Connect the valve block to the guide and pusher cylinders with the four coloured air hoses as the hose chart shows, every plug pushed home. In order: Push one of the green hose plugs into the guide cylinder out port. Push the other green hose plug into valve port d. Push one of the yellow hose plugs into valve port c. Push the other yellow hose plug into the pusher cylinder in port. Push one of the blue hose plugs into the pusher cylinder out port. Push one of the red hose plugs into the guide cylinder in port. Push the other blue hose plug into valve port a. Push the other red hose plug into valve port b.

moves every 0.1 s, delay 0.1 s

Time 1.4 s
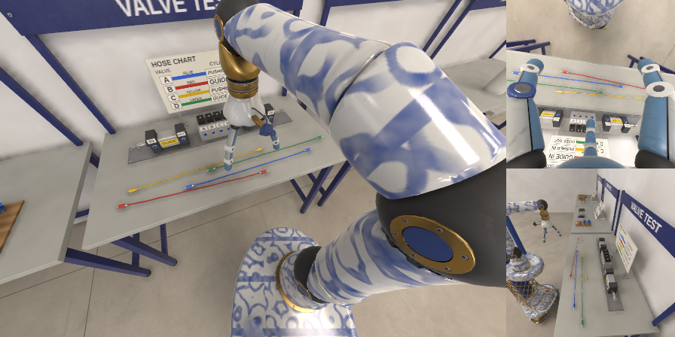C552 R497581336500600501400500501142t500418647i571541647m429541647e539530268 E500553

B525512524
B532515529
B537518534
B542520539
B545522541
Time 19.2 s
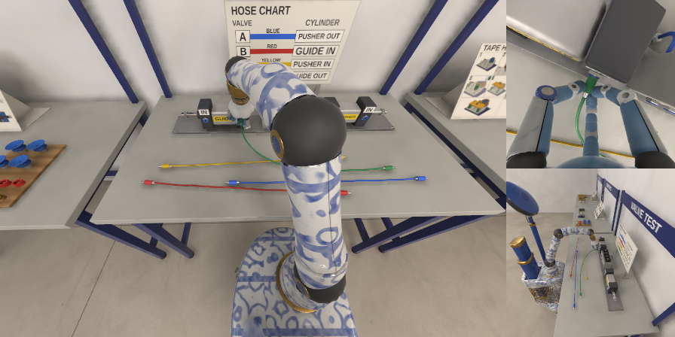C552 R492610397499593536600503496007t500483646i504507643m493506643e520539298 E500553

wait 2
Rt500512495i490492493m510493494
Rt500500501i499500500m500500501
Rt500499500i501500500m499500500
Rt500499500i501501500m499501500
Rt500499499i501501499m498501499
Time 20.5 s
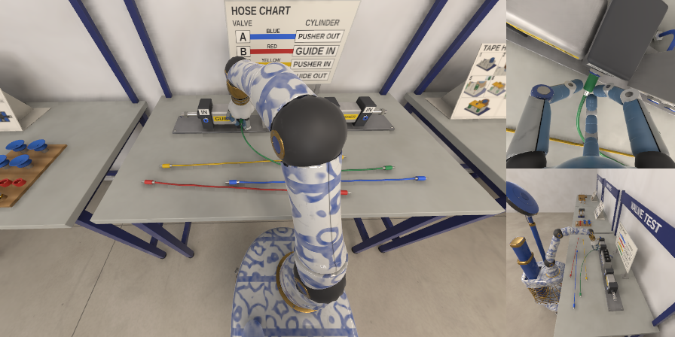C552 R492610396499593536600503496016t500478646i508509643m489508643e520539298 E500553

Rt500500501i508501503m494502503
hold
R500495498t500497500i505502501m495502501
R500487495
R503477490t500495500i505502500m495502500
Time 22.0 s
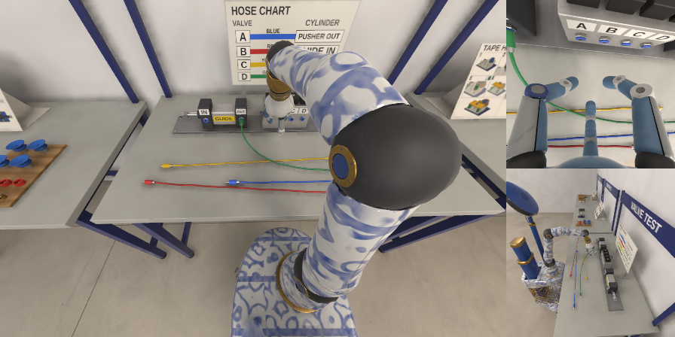C552 R531598380513593533590504456044t500470647i526515647m474515647e536531278 E500553

R551500485499517499500
R551500486499516499500
R551500486500516500500
R550500486500517500500
R550500486499517500500
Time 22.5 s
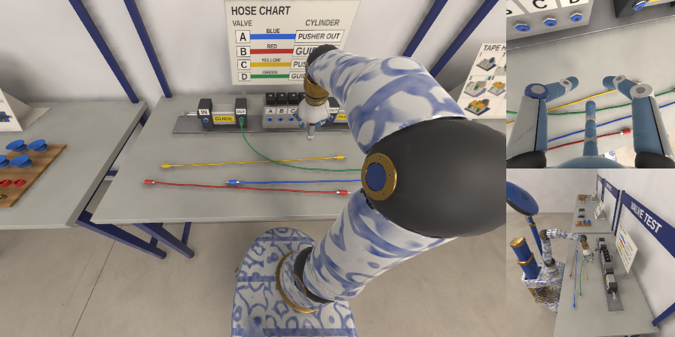C552 R556598373521594529574504433044t500470647i526515647m474515647e540530273 E500553

R551500486499516500500
R551500486500516500500
R551501486500517499500
R551502487500517499500
R550503487500516500500
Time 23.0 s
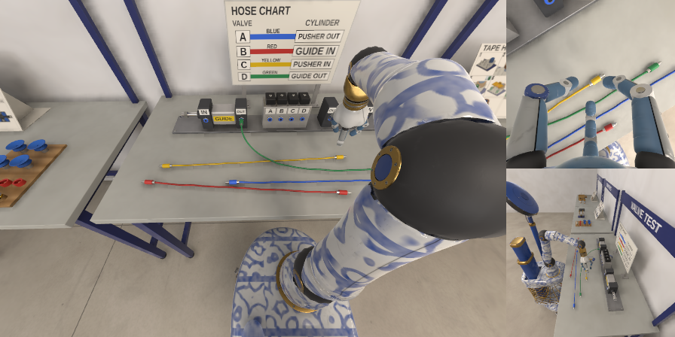C552 R586599364528594520547504412044t500470647i526515647m474515647e542530275 E500553

R550505486500516500500
R551507486499516500500
R551508487500516499500
R549509487500516499500
R545508487500515499500
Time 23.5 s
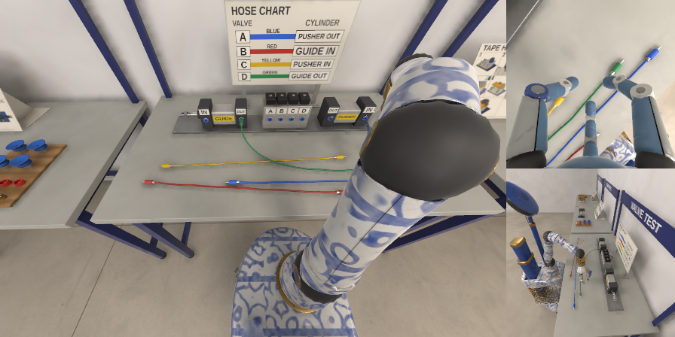C552 R613602356532594511519504402044t500470647i526515647m474515647e544533287 E500553

R538507490500512499500
R526505493500508499500
R515502496500505500500
R506500499
hold
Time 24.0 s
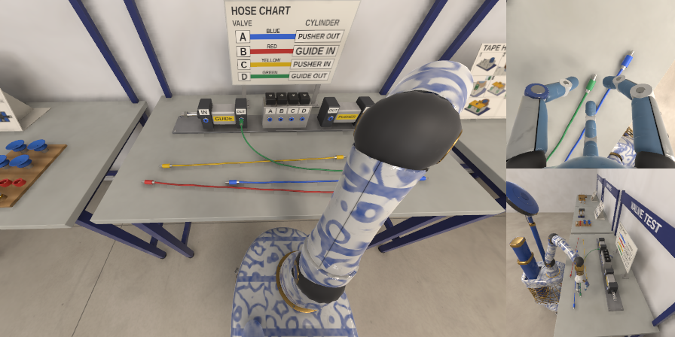C552 R628605352533594504503504400044t500470647i526515647m474515647e547535294 E500553

hold
hold
hold
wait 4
R498507498t500505500i496498500m504498500
R497515495
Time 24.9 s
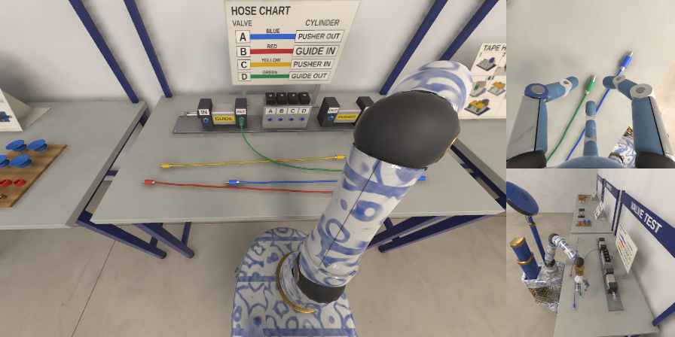C552 R628605352534594505503504400044t500470647i526515647m474515647e547535294 E500553

R496523493t500504500m504498500
R495528491t500506498i492495497m507496497
R496526492t500501500i499500500m501499500
R497520495t500499500
R498516497i503502501
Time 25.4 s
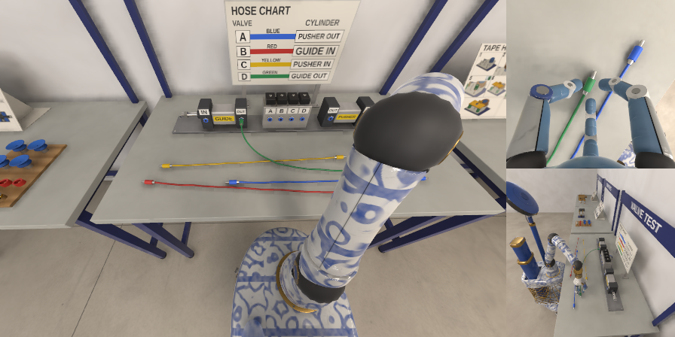C552 R626618348534594505503504400030t500477646i519511646m480512645e546535293 E500553

R499514499
R500512500
R500511500
R501509500t500502500i497498500m497501503
Rt500505500i496497500m497501504
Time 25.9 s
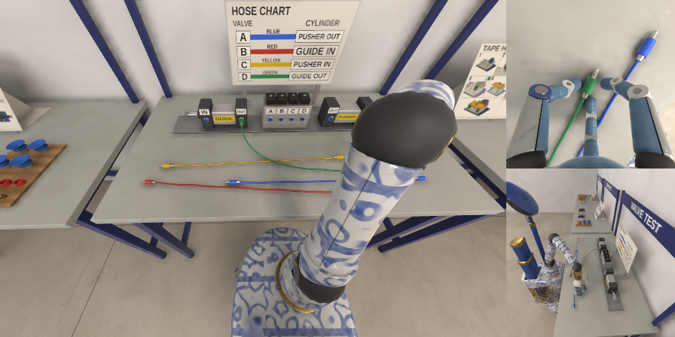C552 R625623347533594505503504400029t500475646i522513647m486509642e547535295 E500553

Ri496497500
Ri495497500m496501504
Rt500505500i495498500m497500504
Rt500505500i495498500
Rt500505500i495497500m497500504
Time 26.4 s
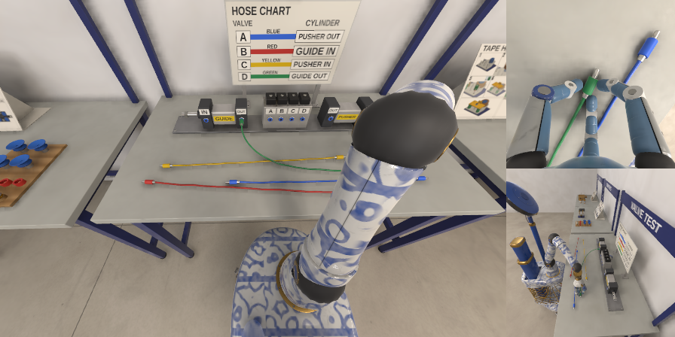C552 R626623348534594506503505400020t500479647i515509647m489508643e547535294 E500553

Rt500505500i495497500m498499504
R501506499499500500500t500501500i499499500m498499503
Rt500505498i494496497m499499501
Rt500515493i483490489m509493494
Rt500523488i475485481m518488486
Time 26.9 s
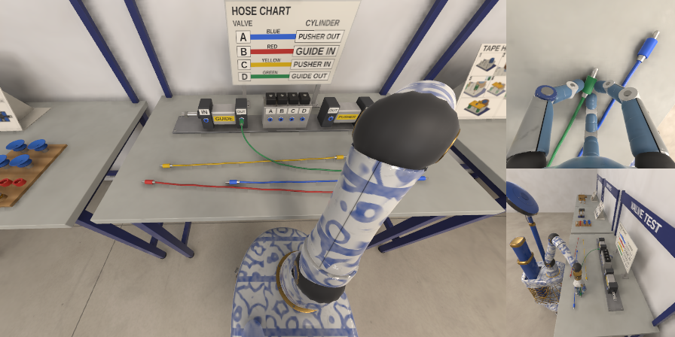C552 R625623348534594506503506400014t500480647i511507647m491507644e547535294 E500553

Rt500525486i477485481m520486483
Rt500524487i482485485m520487484
Ri484485486m519487485
hold
hold
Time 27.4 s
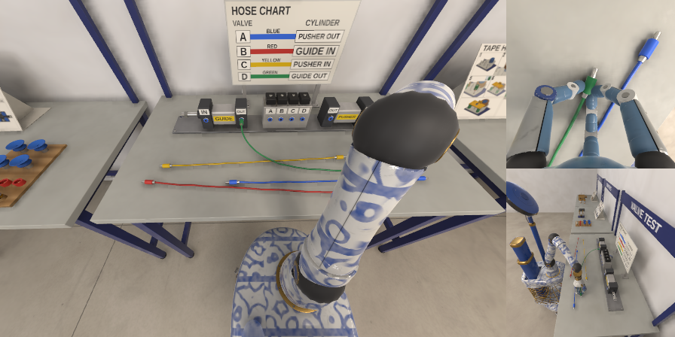C552 R626623348534594506503506400008t500482646i505506643m493506642e547535294 E500553

R501495498
R501485498i485484487m518486485
R498472501499498500500t500522489i488485490m516487488
R493467503499496500500t499517492i493487494m511490492
R484472508500490500500t499519491i492486493m512489491
